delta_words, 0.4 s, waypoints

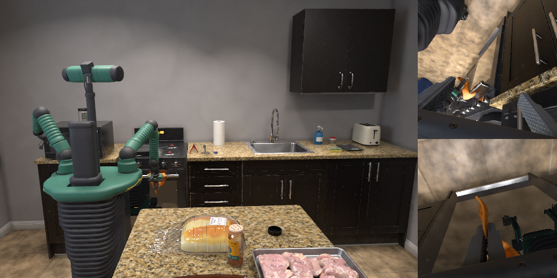R -426 868 2288, -2 94 33, -100 0 -5, 5. L -1063 547 2192, 65 72 25, -36 0 93, 110. Base. Camera 1544, 0 20 98, 100 1 0

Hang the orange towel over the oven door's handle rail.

R left 1 down 1 tipaway 0 open 40 L right 0 B500500500
